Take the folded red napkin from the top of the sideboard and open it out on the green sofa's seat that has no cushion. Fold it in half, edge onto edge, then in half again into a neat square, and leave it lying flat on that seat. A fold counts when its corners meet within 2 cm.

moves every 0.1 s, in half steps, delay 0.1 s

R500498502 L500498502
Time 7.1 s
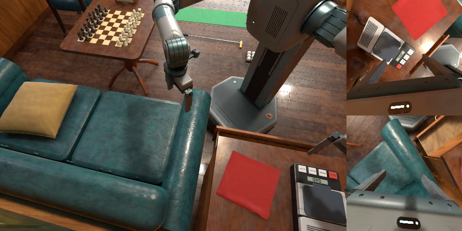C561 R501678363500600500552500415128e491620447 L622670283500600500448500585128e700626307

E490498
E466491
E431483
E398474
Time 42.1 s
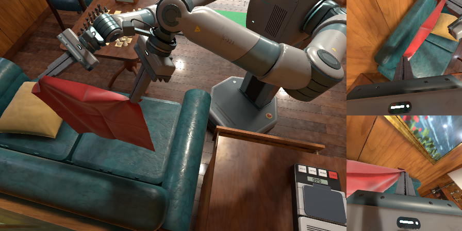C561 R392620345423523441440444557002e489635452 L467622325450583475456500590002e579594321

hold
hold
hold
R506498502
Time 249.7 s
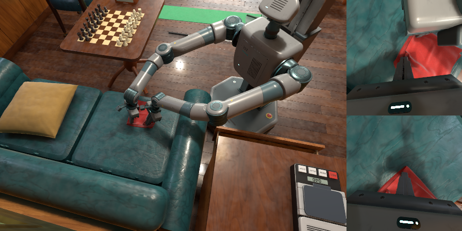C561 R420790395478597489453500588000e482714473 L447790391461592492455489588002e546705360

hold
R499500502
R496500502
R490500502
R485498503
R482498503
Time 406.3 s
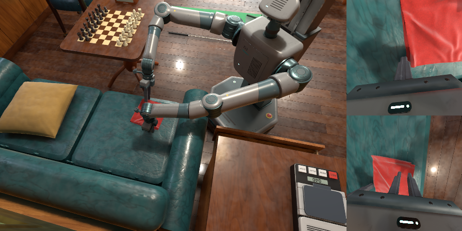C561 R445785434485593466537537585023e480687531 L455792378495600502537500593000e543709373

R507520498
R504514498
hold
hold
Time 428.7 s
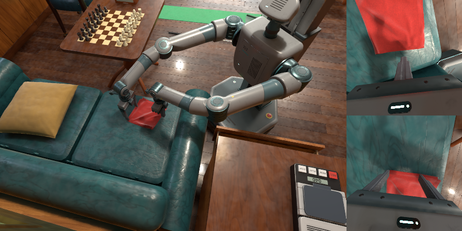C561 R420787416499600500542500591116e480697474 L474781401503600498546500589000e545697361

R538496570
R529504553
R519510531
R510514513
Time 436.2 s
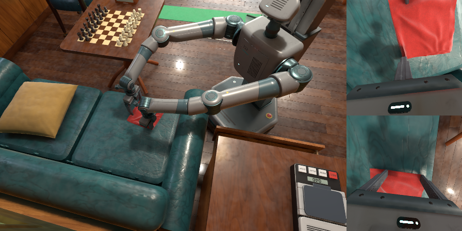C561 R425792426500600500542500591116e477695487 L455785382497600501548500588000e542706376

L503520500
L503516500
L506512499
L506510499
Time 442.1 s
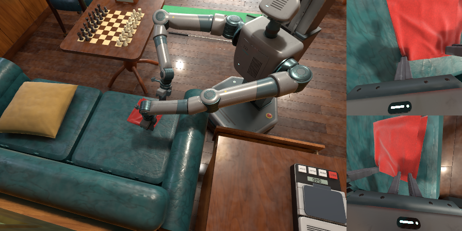C561 R468789417477588459542547578025e478691520 L455791382497600501548500588000e541710381

R508502506
R508502506
R508502506
R508502506
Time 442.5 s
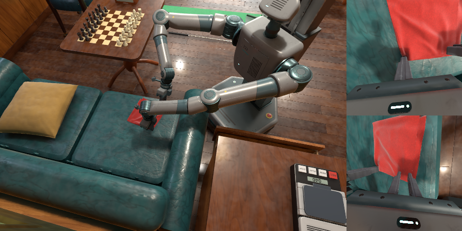C561 R469789417477588459542547578025e478691521 L455791382497600501548500588000e541710381

hold
hold
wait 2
R506500502
hold
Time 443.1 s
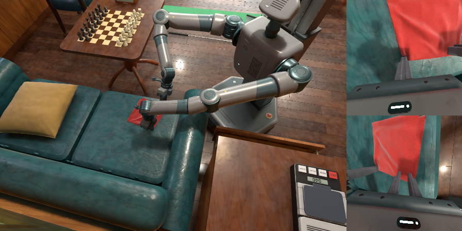C561 R470789418477588459542547577025e478691521 L455791382497600501548500588000e541710381

R509500505
R508502506
R508500506
R506500505
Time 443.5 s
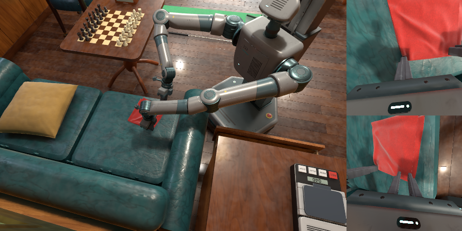C561 R471789418477588459542547578025e478692522 L455791382497600501548500588000e541710381

hold
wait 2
R502496501
R502490501
R502480501
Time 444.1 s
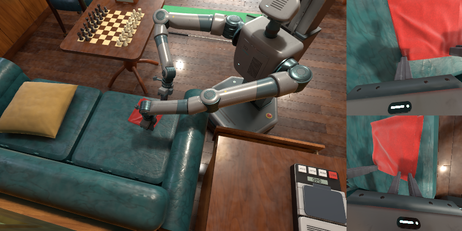C561 R471789419477588459542547578025e478692522 L455791382497600501548500588000e541710381

R503472503499500502500
R510470513489500507500
R517470530478498511500
R527472548469496516500
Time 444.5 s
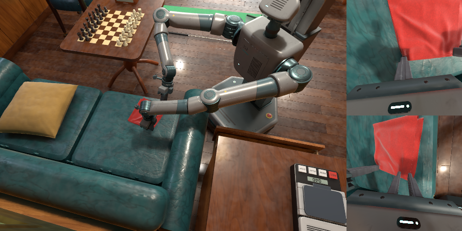C561 R472785420476587457541549576025e479691528 L455791382497600502548500588000e541710381

R533474561461494519500
R538474567457494521500
R539474569455494523500
R539482566455494523500
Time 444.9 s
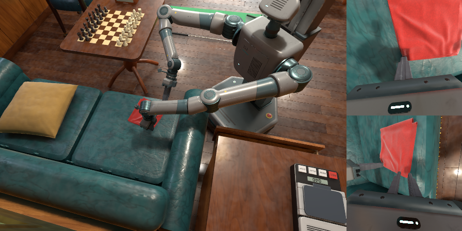C561 R477781431468571437533570563025e488702551 L455791382497600501548500588000e541710381

R537492559455494523500
R535506552458492520500
R531512544462492518500
R529516540465492518500
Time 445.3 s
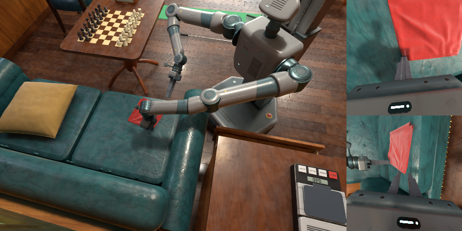C561 R482780438464553424523585548025e501712569 L455791382497600501548500588000e541710381

R528518536467494515500
R528518536467494515500
R526518534470494514500
R527520533469494516500
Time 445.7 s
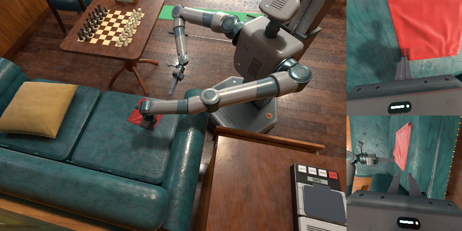C561 R486783444462536415515593533025e510719577 L455791382497600501548500588000e541710381

R527522530467496515500
R529528524464496515500e514548496
R531538515464496515500
R531542507467496515500
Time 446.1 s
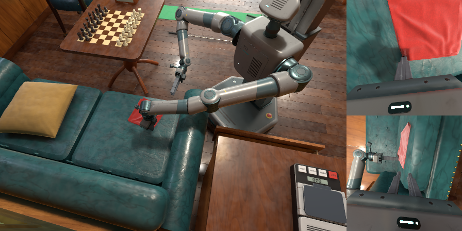C561 R490789450462515409505599514025e514726577 L455791382497600501548500588000e541710381

R527540502471498513500
R520528501480498509500
R513514500
hold
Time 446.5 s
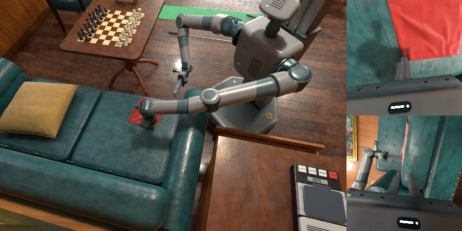C561 R493794450463501407500600501025e514735573 L455791382497600501548500588000e541710381

hold
hold
L506492499
L504486501500500500510
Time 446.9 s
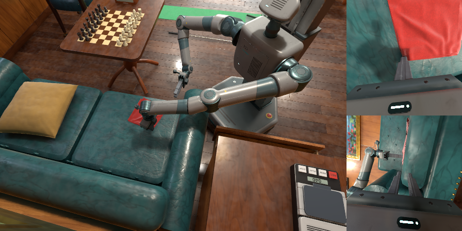C561 R493794450463500407500600500025e514735573 L455791382497600501548500588000e541710381

L506476505500500500508
L509470515500500500535
L516470534e507474457
L524478556502500501540e507472454
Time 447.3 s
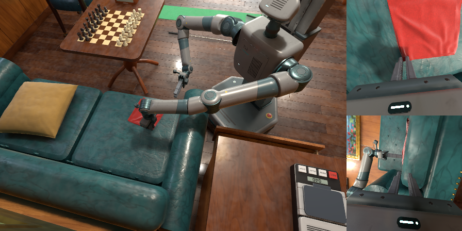C561 R493794450463500407500600500025e514735573 L455788384497600501548500588042e542707377

L531484575502500501540e503476461
L535486586502500501540
L534490588500500500539
L532494581500500500533
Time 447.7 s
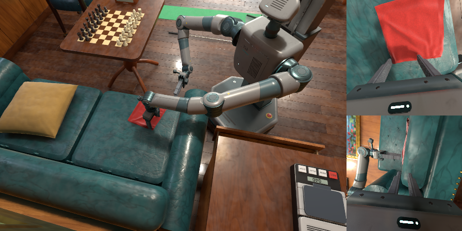C561 R493794450463500407500600500025e514735573 L460786396496600501548501588119e543703370

L524506562
L517518540
L509526518
L505528507
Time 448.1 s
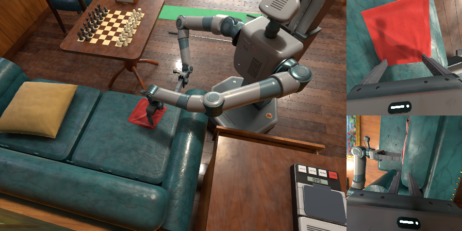C561 R493794450463500407500600500025e514735573 L463788404497600501548501588124e543704371

hold
hold
L503502500
hold
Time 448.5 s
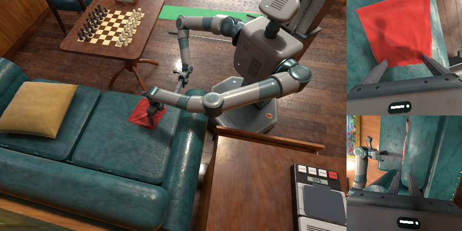C561 R493794450463500407500600500025e514735573 L463790404497600501548501588124e543706372

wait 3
L502498501
L502500501
L502504501
L503506500
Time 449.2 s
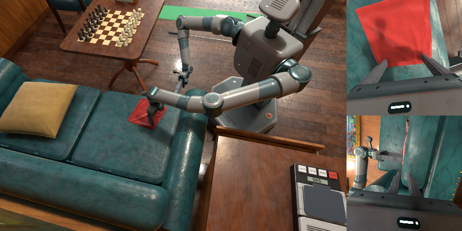C561 R493794450463500407500600500025e514735573 L463791404497600501548501588124e543706372

L503506500
hold
hold
L503506500
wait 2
R500500500 L503506505500498500500
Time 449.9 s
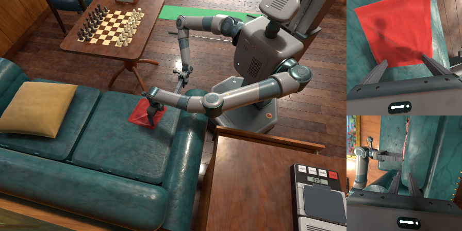C561 R493794450463500407499600500025e514735573 L463791404497600501548500588124e543707372

R499500502 L505506509500494500500
R496502505 L509506518500488500500
R495502506 L511506525500484500500
R492502506 L511506530500480500500
R491502505 L512506533500480500500
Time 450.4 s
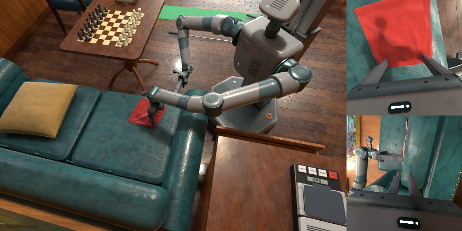C561 R493795451463500407499600500025e514735573 L464791407497600501542500591124e542706373

R490502502 L510506535500478500500
R490502502 L510506535500480500500e499498517
R493502502 L509506530500482500500
R494502501 L507506524500486500500
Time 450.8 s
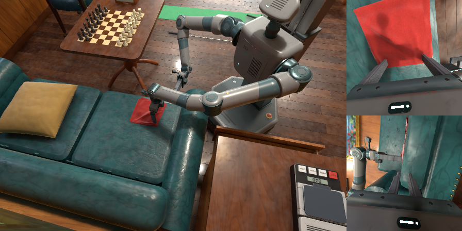C561 R491796451463500407499600500025e514735573 L465791412497600501531500595124e542706375

L506506515
hold
R500498500
hold
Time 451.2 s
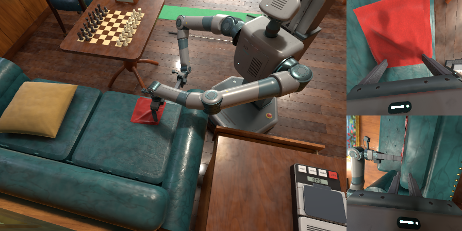C561 R490796451463500407499600500025e514735573 L465791414497600501527500596124e542705376

hold
R499508502 L504506508500496503500
R496522502 L503506515500492503500
R493540502 L504506524500486500500
R490554502 L506506531500482500500
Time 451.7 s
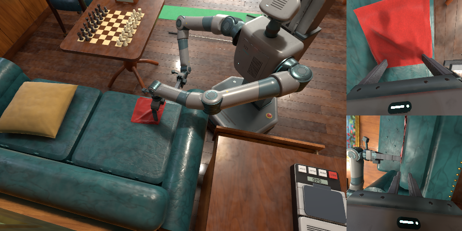C561 R490799452463500407499600500025e514736572 L465791415496600501524500597124e542705376

R487562503 L505506535500478500500
R486564504 L504506537500476500500
R487556503 L502506533500480500500
R490544502 L503506528500484500500
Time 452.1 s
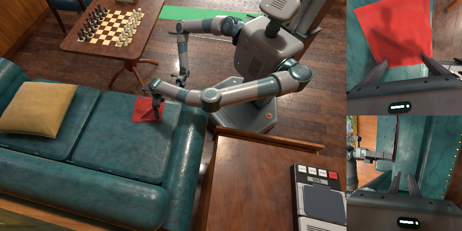C561 R487809452463500407499600500025e514742568 L466791420497600500513500599124e541706380

R494528501
hold
hold
hold
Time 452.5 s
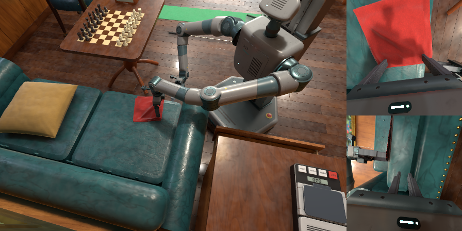C561 R487812452463500407499600500025e514745566 L466791422497600500509500600124e540706381

hold
R492494504497498500497
R480492509494494501495
R460486517490490502500
R447484521488486505497
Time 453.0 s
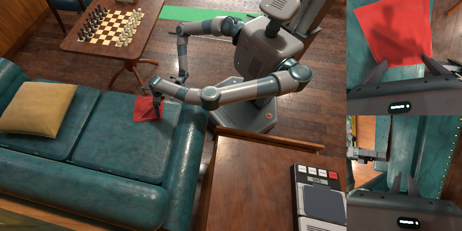C561 R484812454465498406499600498020e513744566 L466791422497600500509500600124e540706381

R438480524485484506500
R436480525485484506500
R445482522486486504500
R456486518490490502500
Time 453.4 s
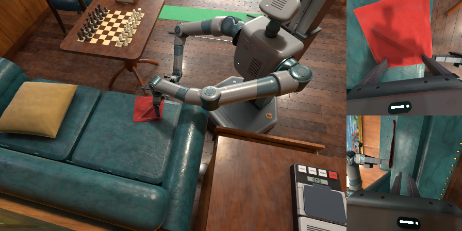C561 R475809457472490404497599490017e510744563 L466791422497600500509500600124e540706381

R473490511493494502500
hold
hold
hold
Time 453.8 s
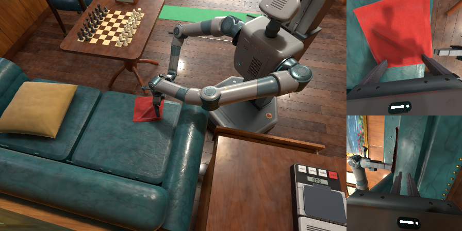C561 R471808459476486404496599486017e509744561 L466791422497600500509500600124e540706381

hold
L503506505499498502500
L505506509499496502500
L506506515
L506506518500494500500
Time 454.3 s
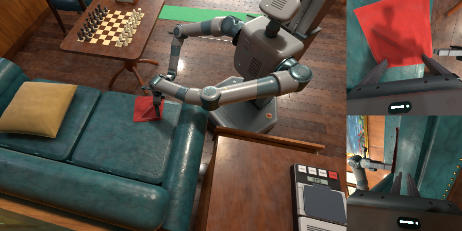C561 R471808459476486404496599486017e509744561 L466791423497600500507500600124e540706381

L508506522500494500500
L507506524500492500500
L508506525
L508506525500494500500
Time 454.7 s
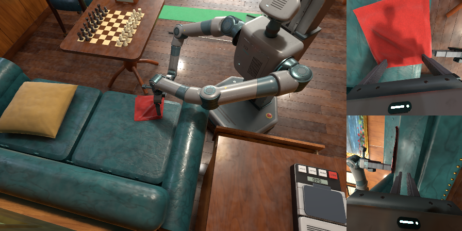C561 R471808459476486404496599486017e509744561 L467791427497600500504500600124e540706383

L508506522
L506506518500496500500
hold
hold
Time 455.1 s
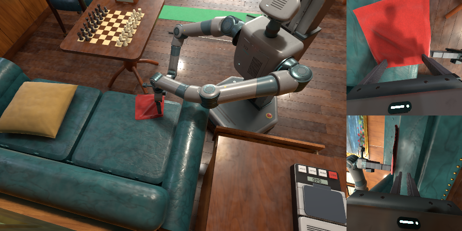C561 R471808459476486404496599486017e509744561 L467791429497600500502500600124e540706385

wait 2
R501496498 L503500503
R499496494503500500500 L503492503502498501497
R500494490 L503482503
R499492486 L504472498499498502490e498480496
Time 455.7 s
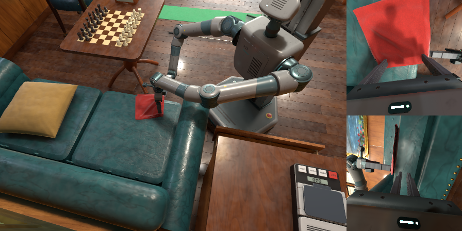C561 R471808459476486404496599487017e508744561 L467791430497600500501500600121e540706384

R500488482503500500500 L510470500500500500490e499474494
R498488480504500498500 L516474500498500499460e501478493
R498486477506500499500 L523482501500500497460
R498488475506500499500 L530490501500500497460
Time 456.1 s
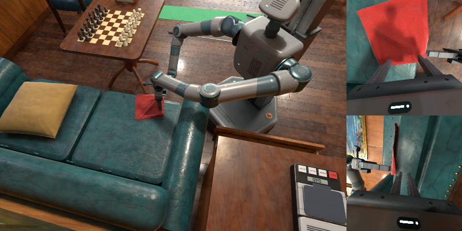C561 R470806456476488404497599489017e508742561 L469787430497600500501500600071e540702383

R498488475506500499500 L534494502501500496460
R498486475507500498500 L534496502501500496460
R498486477 L529500503501500496469
R497488479 L522506502
